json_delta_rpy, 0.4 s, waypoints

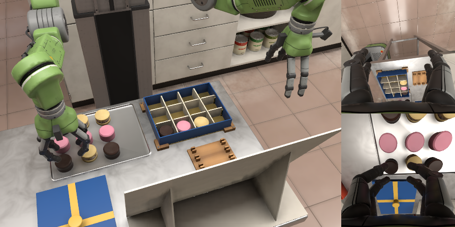R 480 -210 950, 0 1 -100, -5 100 1, 40, tips 19 -28 147, 18 28 147, -18 28 146, -18 -28 147. L 447 400 1035, 0 0 -100, 99 -13 0, 126, tips 19 73 147, 18 -74 146, -18 -74 146, -18 74 146. Base. Camera 1014 -100 1630, -64 19 -75, 28 96 1

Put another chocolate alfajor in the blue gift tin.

{"right": {"position": {"x": 2.5, "y": -22.3, "z": 0.5}, "rotation": {"roll": -0.6, "pitch": 0.1, "yaw": 0.0}, "thumb": {"thumb_x": 0.0, "thumb_y": -0.4, "thumb_z": 0.0}, "index": {"index_x": 0.0, "index_y": 0.1, "index_z": 0.1}, "middle": {"middle_x": 0.0, "middle_y": -0.2, "middle_z": 0.1}, "ring": {"ring_x": 0.0, "ring_y": -0.9, "ring_z": 0.2}}, "left": {"position": {"x": 0.0, "y": 0.2, "z": -0.1}, "index": {"index_x": 0.0, "index_y": 0.3, "index_z": 0.0}, "middle": {"middle_x": 0.0, "middle_y": -0.2, "middle_z": -0.1}, "ring": {"ring_x": 0.0, "ring_y": 0.2, "ring_z": -0.1}}, "base": {"forward": -0.1, "left": 0.0, "turn_left": 0.0}}
